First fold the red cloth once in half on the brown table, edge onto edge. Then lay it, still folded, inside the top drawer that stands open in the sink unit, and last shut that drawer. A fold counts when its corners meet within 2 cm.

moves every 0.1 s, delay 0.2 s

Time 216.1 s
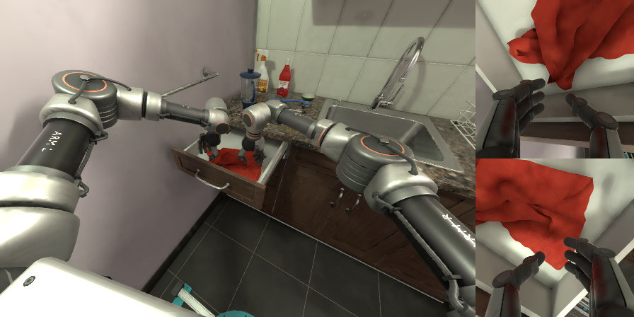C542 R520618385499599516598497522030t500475645i523523647m500523646r477523646e575555313 L471618396474596510554523419032t500526645i523476646m500476647r477476646e421533342 E515542

R519499495500503500500 L520499499500503500500 B502504513
R522500495500503500500 L523501500500503500500 B501504515
R524501494500503500500 L526501500500503500500 B501505517
R526500492500504500500 L527499499500504500500 B502506519
R528500492499504500500 L529500498500504500500e524500502 B502506520
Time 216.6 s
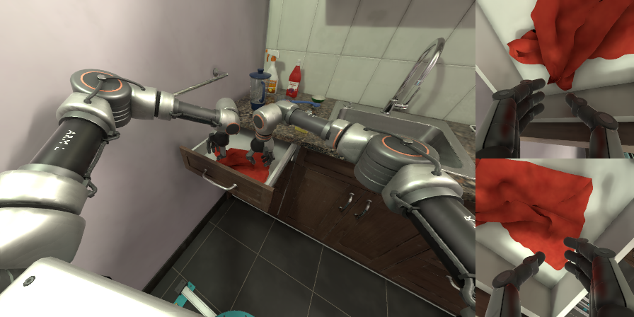C542 R531618382500599517599497517030t500475645i523523647m500523646r477523646e587554311 L482618395474596511550523416032t500526645i523476646m500476647r477476646e430534343 E515542

R529500491499504500500 L531501498500504500500e525500501 B502506521
R530500490500505500500 L533500497500505500500e526502501 B503506522
R531500489500505500500 L534499496500505500500e525503500 B503506522
R531500488499504500500 L534500496501504500500e527504500 B502507523
R531500486499504500500 L534500494500504500500e526503498 B503507524
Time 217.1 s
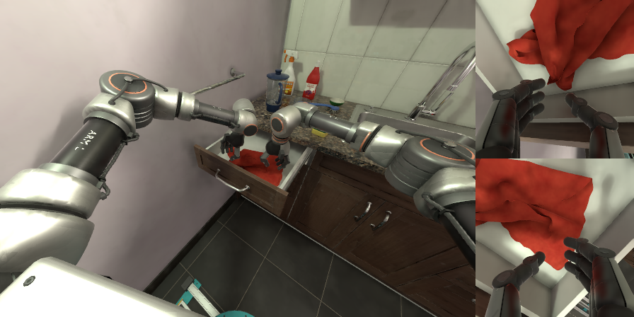C542 R545618378501599517600497509030t500475645i523523647m500523646r477523646e600554307 L497618394475596512544523413032t500526645i523476646m500476647r477476646e442535344 E515542

R530500486500505500500 L534500493500505499500e527503498 B504507524
R531501486500505500500 L534501494500505500500 B503507523
R530500485499505500500 L533500493500505500500 B503506523
R529499485499505500500 L532499491500505500500 B503506523
R528500485500504500500 L532500491500505500500 B503506522
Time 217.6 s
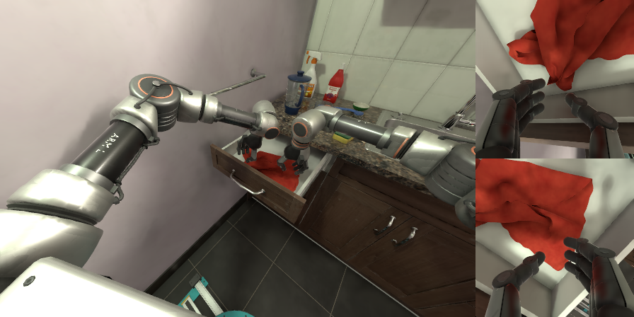C542 R562618371503599517600497501030t500475645i523523647m500523646r477523646e616553300 L515618391476596515536523409032t500526645i523476646m500476647r477476646e457537343 E515542

R526500485500504500500 L530500491500504500500 B504506521
R525500486499504500500 L528500492500504500500e523501493 B503506520
R523500486499504500500 L526501492501504500500 B503505519
R520499486500503500500 L523499491501503500500 B503504518
R518501488500503500500 L522500492500503500500 B502504516
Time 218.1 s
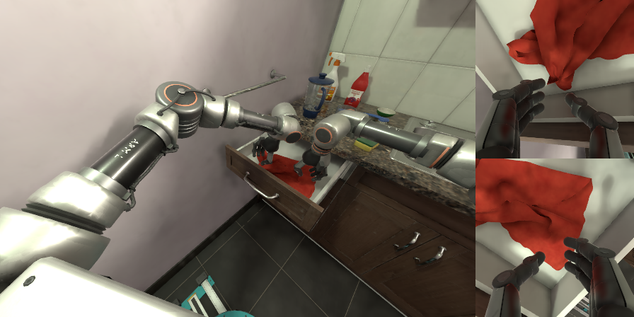C542 R578618362504599516600497491030t500475645i523523647m500523646r477523646e630552290 L534618386477596517527523406032t500526645i523476646m500476647r477476646e472540340 E515542

R516501489500503500500 L519500493500503500500 B502504514
R514500490500502500500 L516500494500503500500 B503503512
R511499492500502500500 L513500495 B502502510
R510500494499502500500 L511501496500501500500 B501502508
R507500494 L508500496 B501502506
